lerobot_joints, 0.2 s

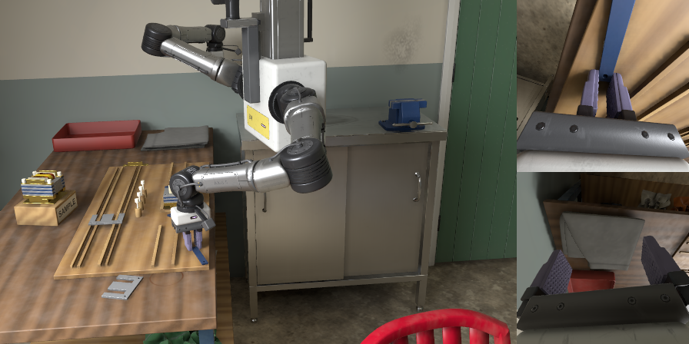R joints 115 29 69 119 67 86 29, 48 -623 283, 0 0 -100, 0 100 0, 94. L joints 75 72 -95 119 77 -76 -38, 409 359 25, 0 0 -100, 100 4 0, 15. Torso joints 305. Base. Camera 682 1652 703, -32 -88 -35, -94 35 -2
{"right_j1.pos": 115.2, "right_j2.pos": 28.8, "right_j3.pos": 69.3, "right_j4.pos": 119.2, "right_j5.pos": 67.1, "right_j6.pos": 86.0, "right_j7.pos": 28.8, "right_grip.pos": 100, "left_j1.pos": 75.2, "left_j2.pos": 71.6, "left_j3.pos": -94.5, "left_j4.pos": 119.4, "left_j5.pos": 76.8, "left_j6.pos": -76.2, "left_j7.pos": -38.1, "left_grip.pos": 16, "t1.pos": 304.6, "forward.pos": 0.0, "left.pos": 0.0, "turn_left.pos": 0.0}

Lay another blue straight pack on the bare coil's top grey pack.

{"right_j1.pos": 115.2, "right_j2.pos": 28.8, "right_j3.pos": 69.3, "right_j4.pos": 119.1, "right_j5.pos": 67.1, "right_j6.pos": 86.0, "right_j7.pos": 28.9, "right_grip.pos": 100, "left_j1.pos": 78.4, "left_j2.pos": 71.2, "left_j3.pos": -95.7, "left_j4.pos": 120.7, "left_j5.pos": 78.2, "left_j6.pos": -77.7, "left_j7.pos": -35.3, "left_grip.pos": 0, "t1.pos": 304.6, "forward.pos": -0.1, "left.pos": 0.1, "turn_left.pos": 0.0}
